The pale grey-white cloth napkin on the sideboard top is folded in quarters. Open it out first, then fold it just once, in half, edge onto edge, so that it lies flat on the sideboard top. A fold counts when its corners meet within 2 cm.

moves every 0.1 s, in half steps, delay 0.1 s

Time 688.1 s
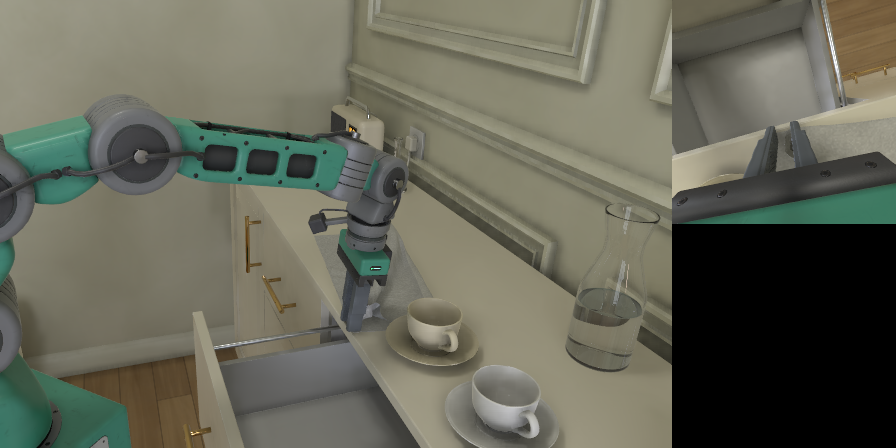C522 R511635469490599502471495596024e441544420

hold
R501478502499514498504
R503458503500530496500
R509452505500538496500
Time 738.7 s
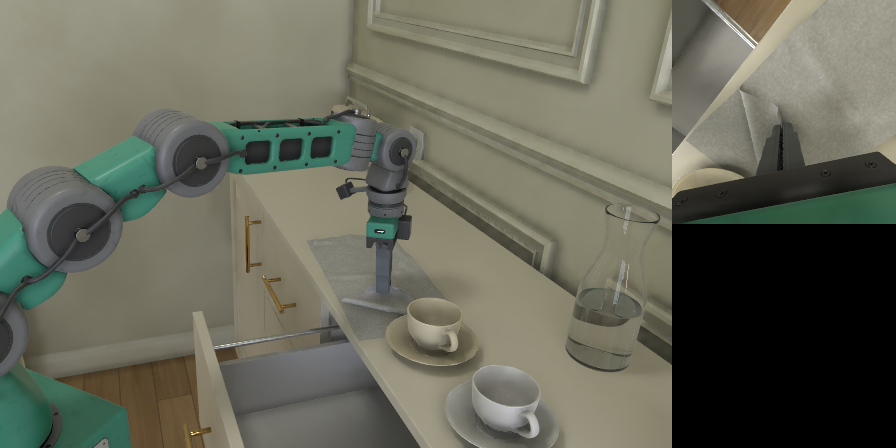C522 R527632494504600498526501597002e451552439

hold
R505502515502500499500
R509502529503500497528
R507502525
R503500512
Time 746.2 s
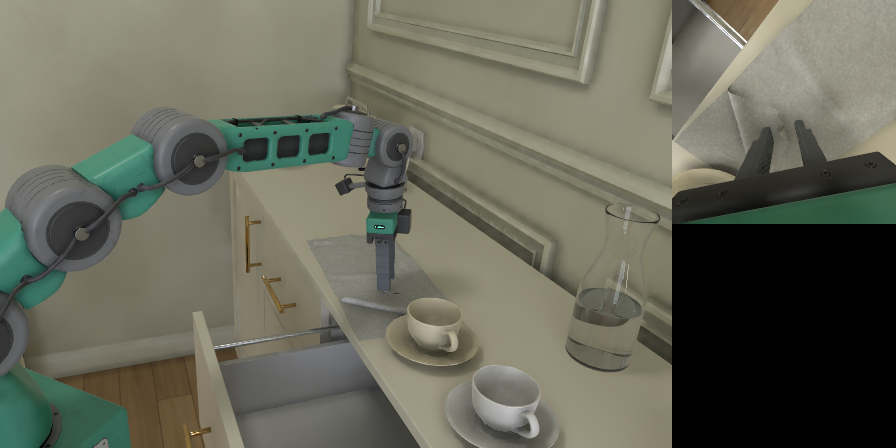C522 R528630498508600502526496597032e450552440

R498498501522518490500
R495494502528524490500
R495496504531524491500
R495498504532524492500
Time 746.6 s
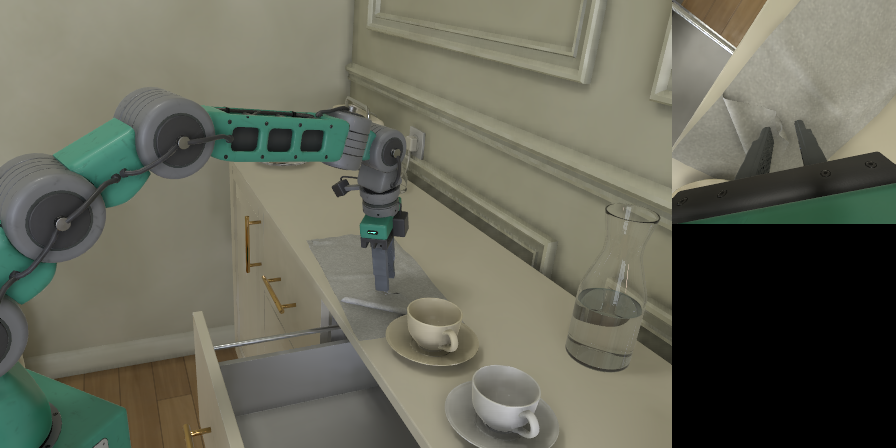C522 R528630498513599510533486593032e447543434

R496496502530522493500
R496496502530522493500
R497496503531522495500
R496496502533522496500
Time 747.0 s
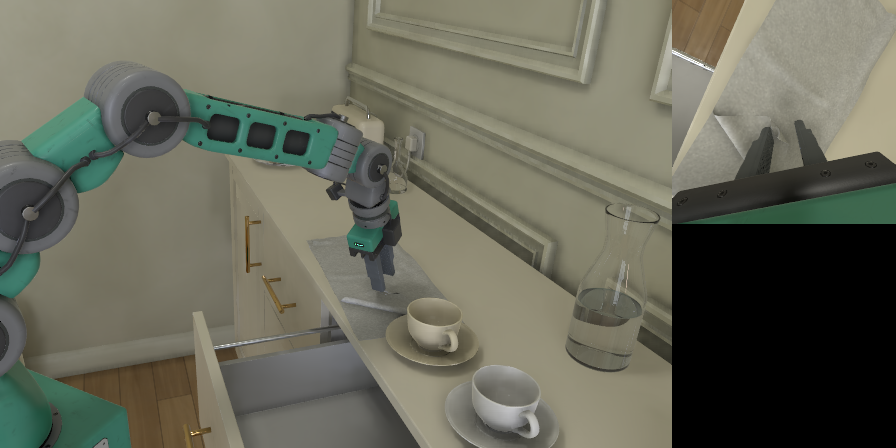C522 R527630499523593530548463580032e441535426

R496496502533520496500
R496494502532520499500
R496494502532520499500
R496496502533520501500
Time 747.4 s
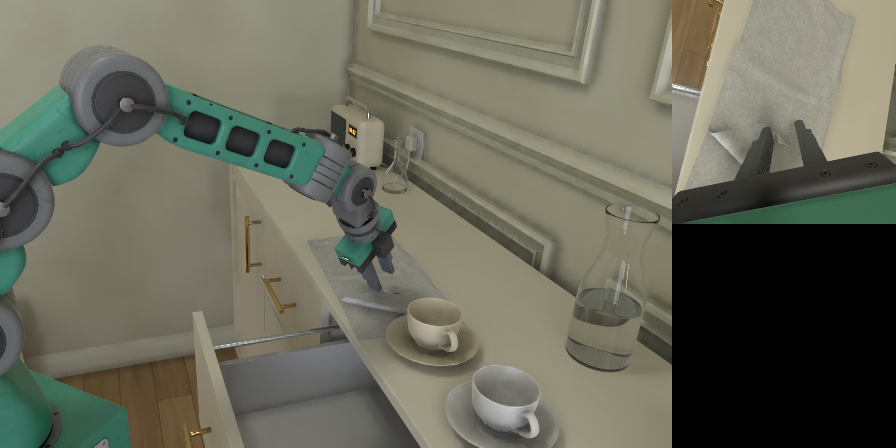C522 R526629499531583546557445561032e437530420

R498496501535518500500
R498496501536516502500
R498496501532514503500
R498496501521510502500
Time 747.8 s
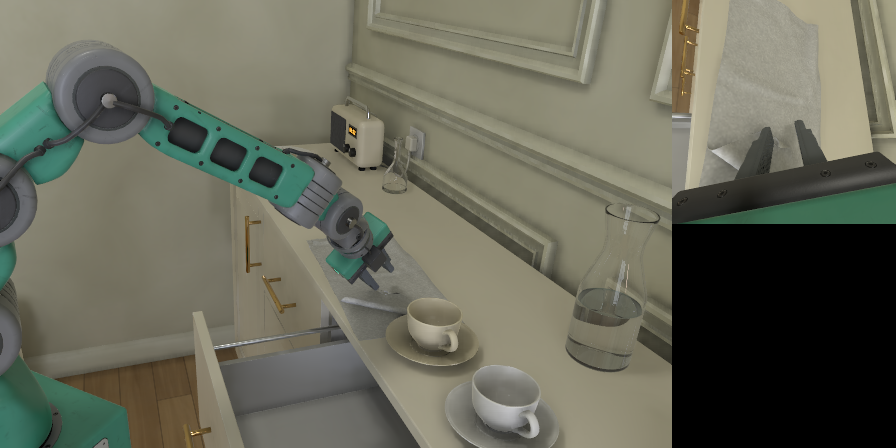C522 R526628499538571560564433538032e436529416

hold
hold
hold
R506500504487492499500
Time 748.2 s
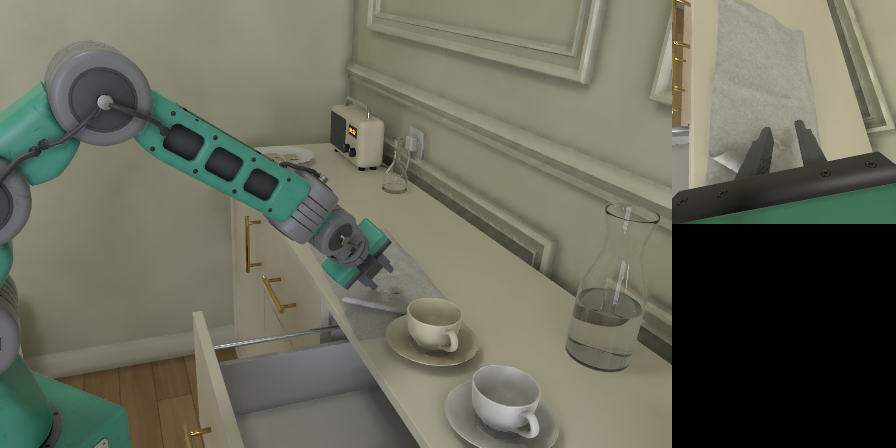C522 R525627499540565564566431529032e435529415

R510500507473484499500
R512502508465478500500
R511504504466478502500
R508502503466478502500
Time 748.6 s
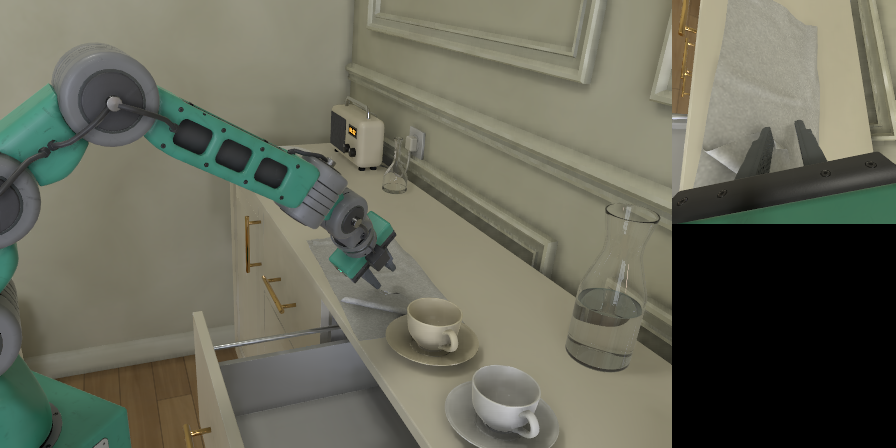C522 R527628500536572559563435541032e437530418

R507502501466478502500
R504500500467476504500
R502504499469476505500
R502504499469476505500
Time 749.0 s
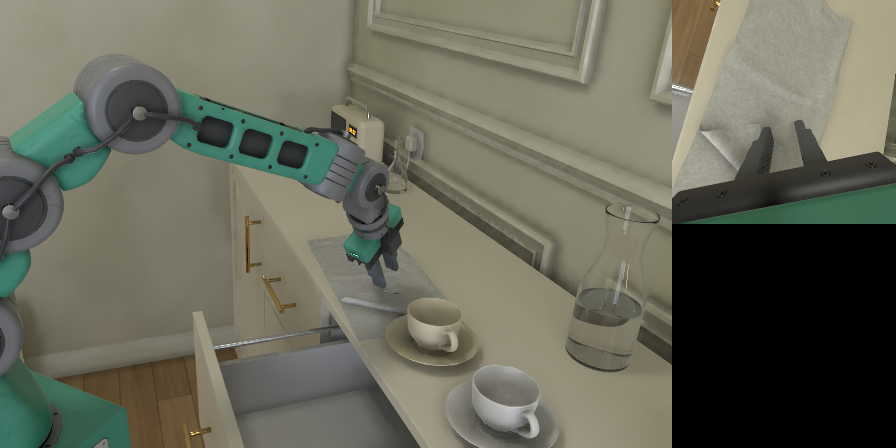C522 R528628501525587543555451568032e441534423

R499506498469474505500
R499510498469474505500
R499514494470476507500
R498516495470474507500
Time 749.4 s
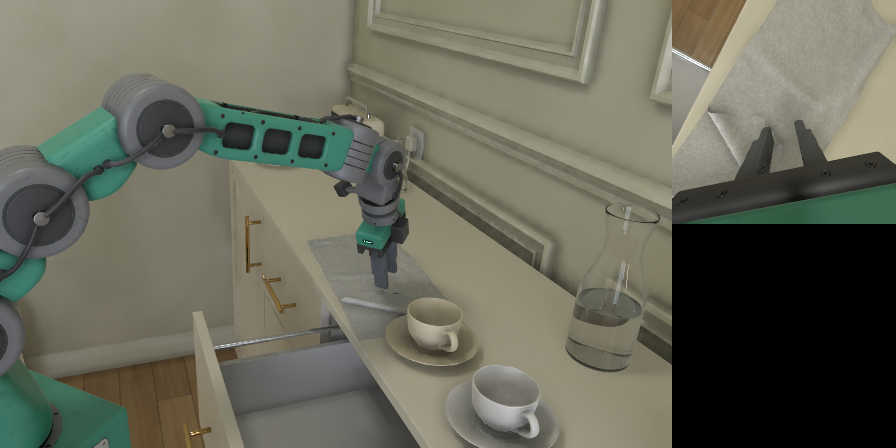C522 R529629500515595527542469585032e447540429

R498516495473476508500
R498510496483484505500
R499504498492494501500
hold
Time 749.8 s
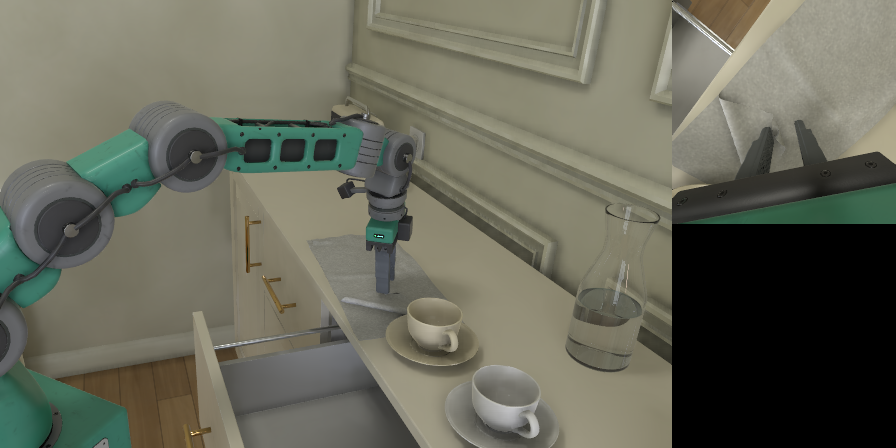C522 R528632499507599511529487595032e451549435

hold
hold
R502506499
R501512497
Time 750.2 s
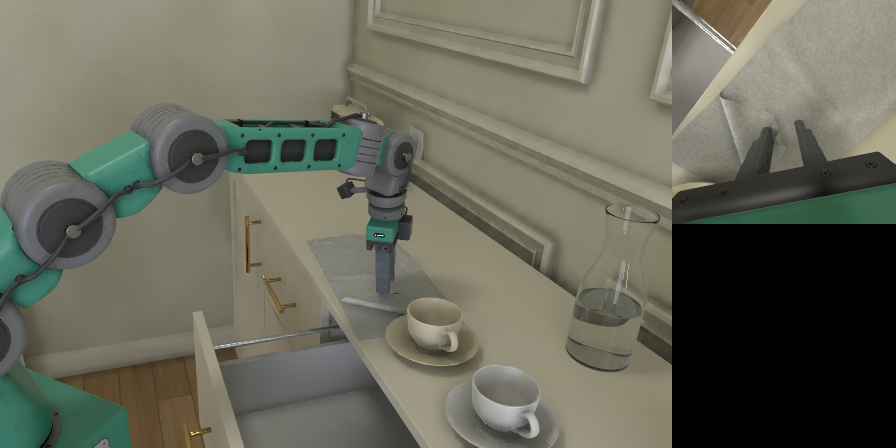C522 R528632499507599510528488595032e451550436

R499516498
R500510500
R502506504
R503502507
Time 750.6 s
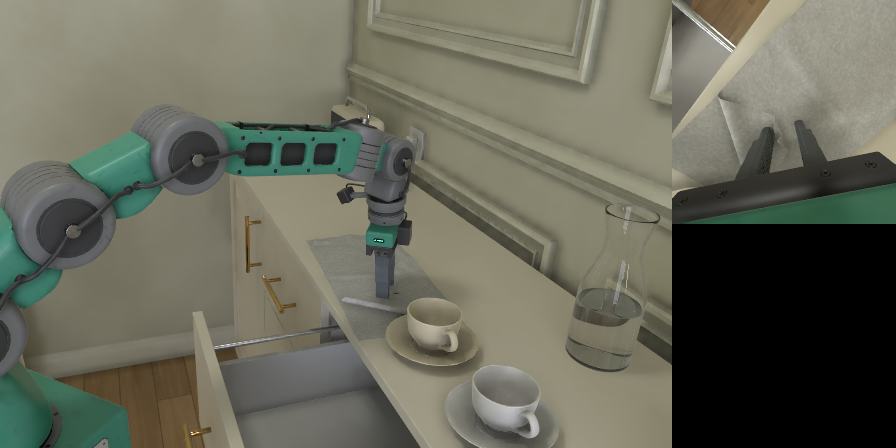C522 R528635499507599510528488595032e451550436

R502498510
R502496510
R502492510
R502492510
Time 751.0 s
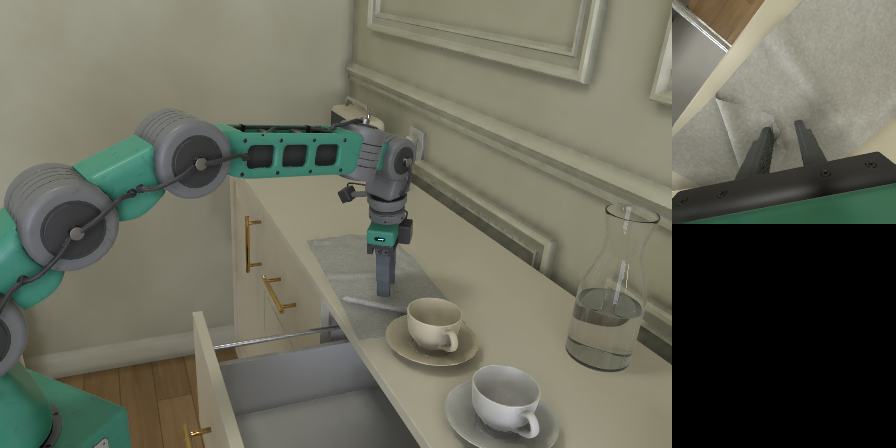C522 R529634501507599510529488595032e452552437

R503492512
R503492512
R502494510
R502494510
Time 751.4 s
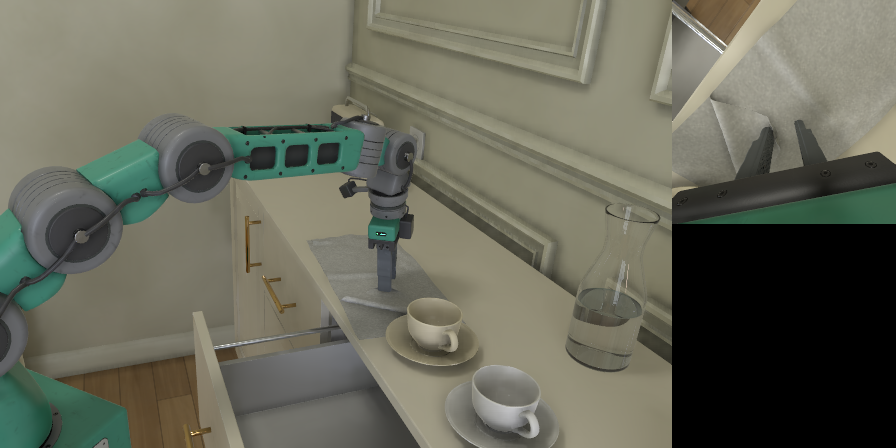C522 R529633503507599510528488595032e452554438

hold
hold
hold
hold
hold
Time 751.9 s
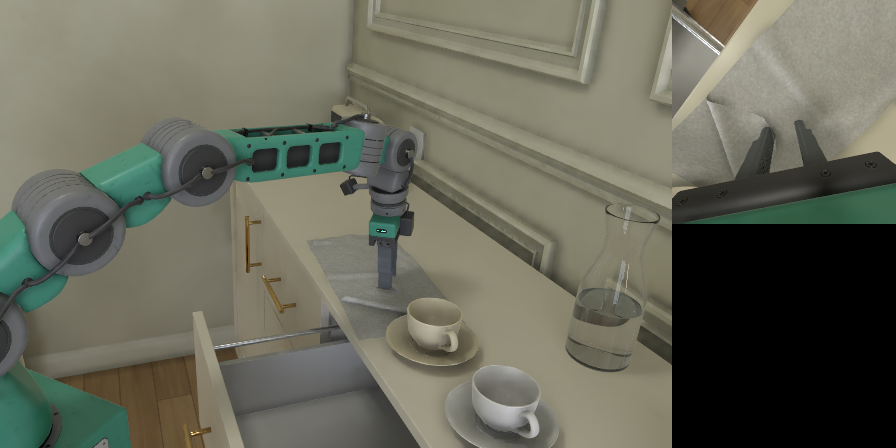C522 R530632504507599510529488595032e453555439

R500496496
R498492490
R495490485
R494492481
R496494486
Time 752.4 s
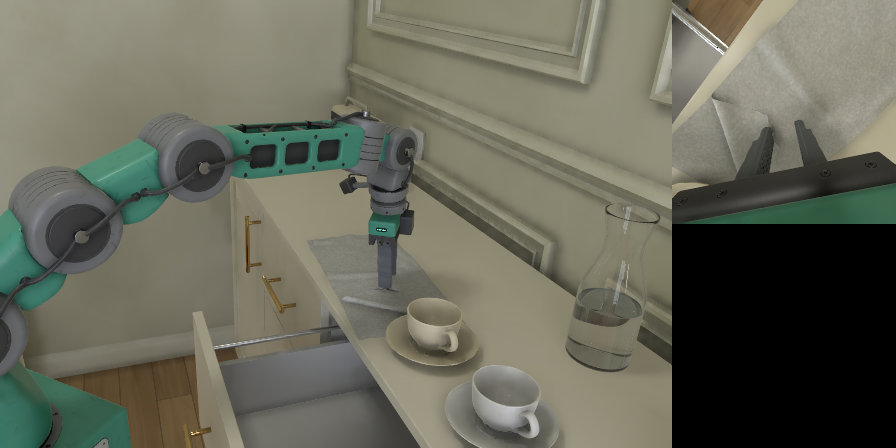C522 R529631502507599510528488595032e452553437

hold
hold
hold
R498502495513502499484
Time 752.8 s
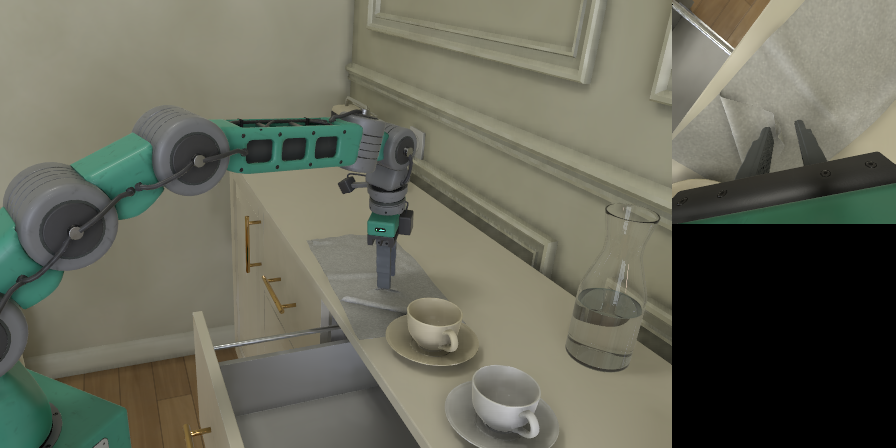C522 R529630501507599510528488595032e451550436

R491504491524506496500
R487500486533508496500
R485500487531506497500
R490502491521504497500
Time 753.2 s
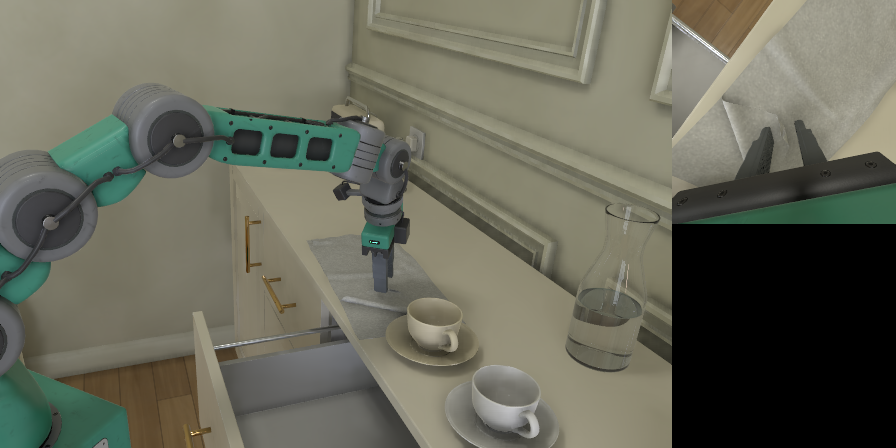C522 R527631499510596526532472591030e448542430

hold
hold
hold
hold
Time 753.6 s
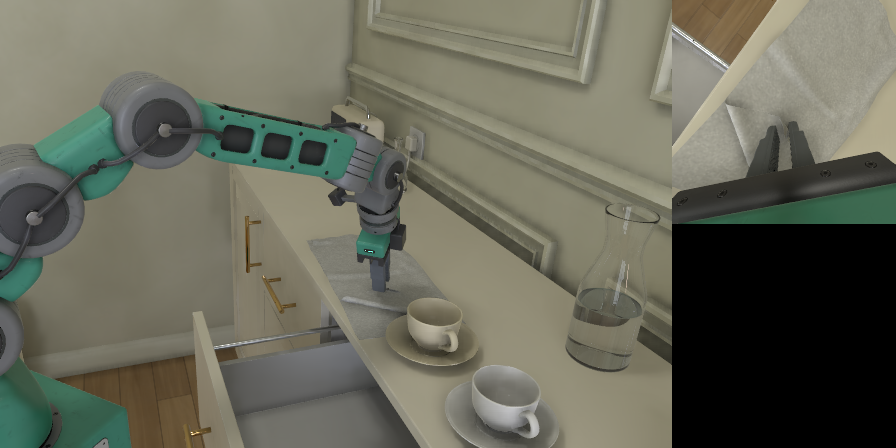C522 R526631498512594532532466588016e446538425

hold
hold
R498508501495504504500
R495516504488508508500
R498520505485508507500
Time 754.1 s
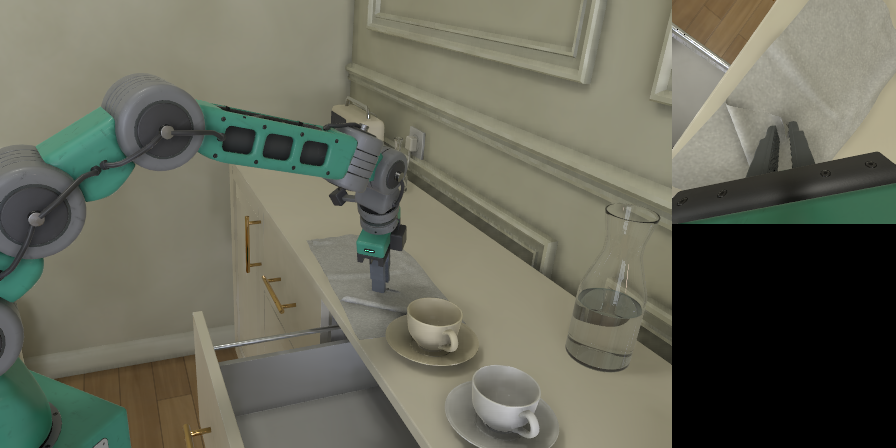C522 R526632498511595530535468588016e447539426

R500516504486504504500
R501508502
hold
hold
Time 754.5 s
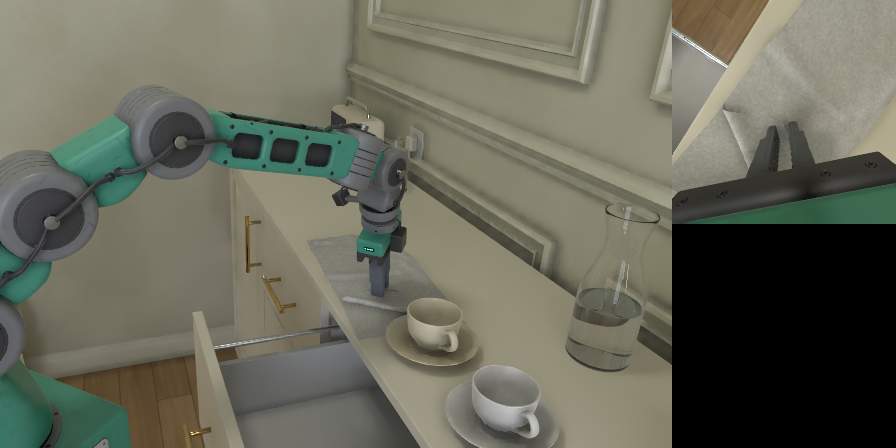C522 R526635499509597522538476589016e448543430

R499502503500500500497
hold
hold
R501502502500500500496
hold
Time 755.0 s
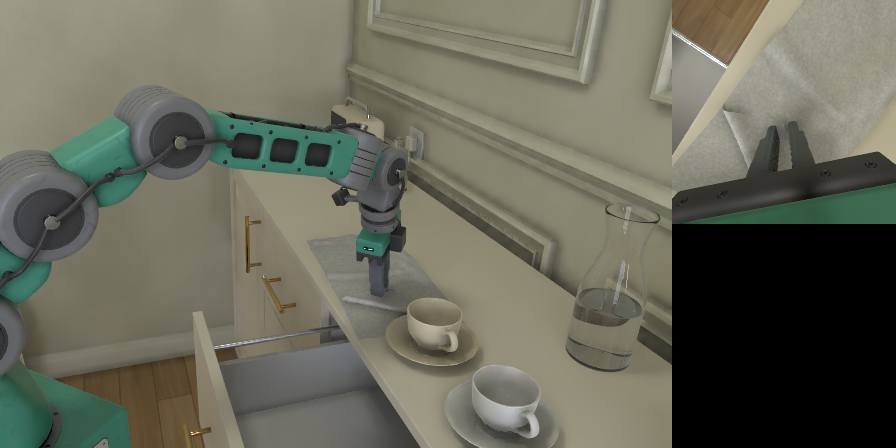C522 R526635499509597522538476590013e448543430

R500502500500502500497
hold
R500500500500500500497
hold
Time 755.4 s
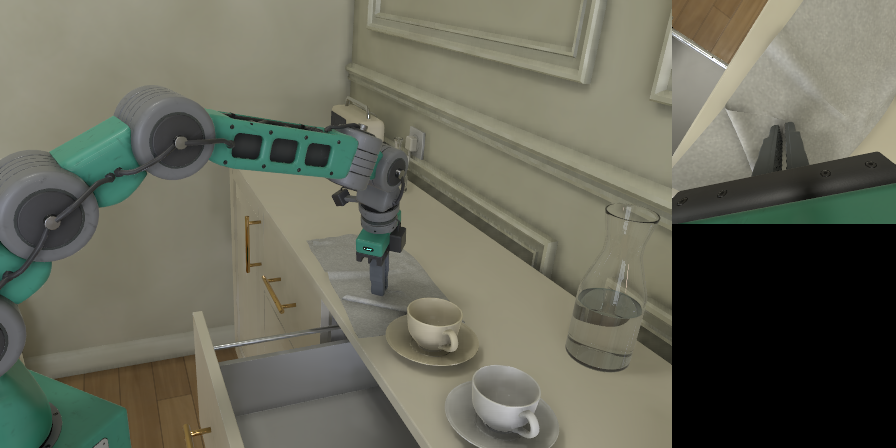C522 R526635499509597522538476589008e448543430

hold
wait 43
R500498500
R498492496502500499500
R497484493
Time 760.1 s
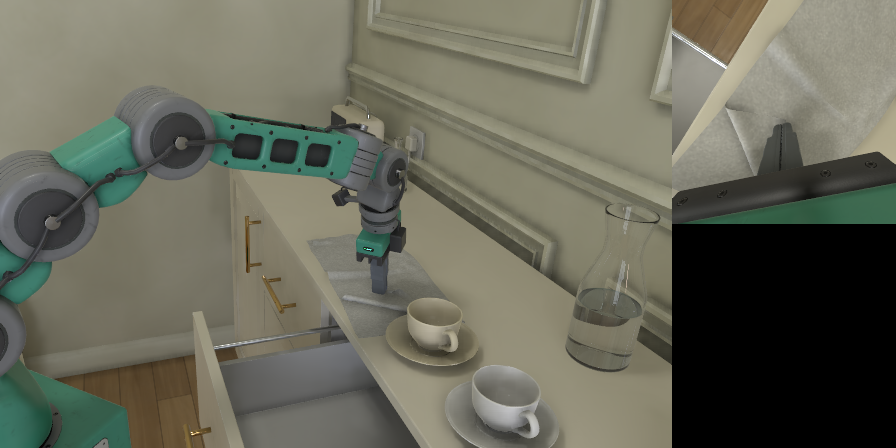C522 R526635499509597522538476589000e448543430

R495480489502500499500
R495480489502500499500
R493478485504500498500
R493480484504500500500
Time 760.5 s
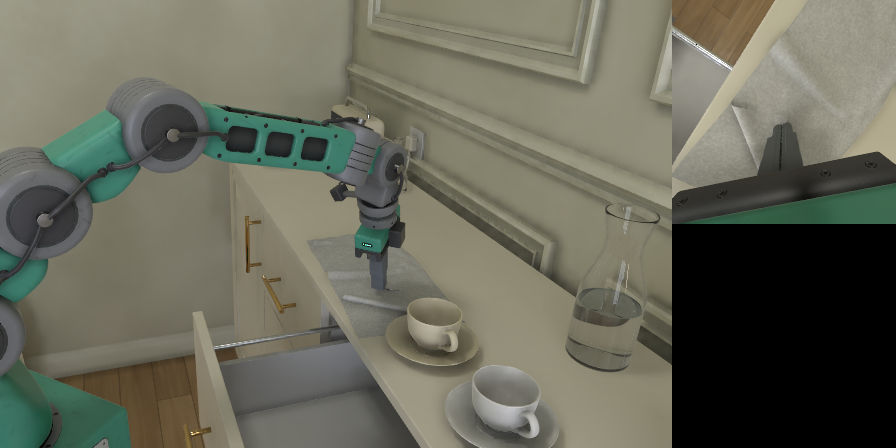C522 R525631497510597524538474589000e447540428

R497486488
hold
R500500500
hold
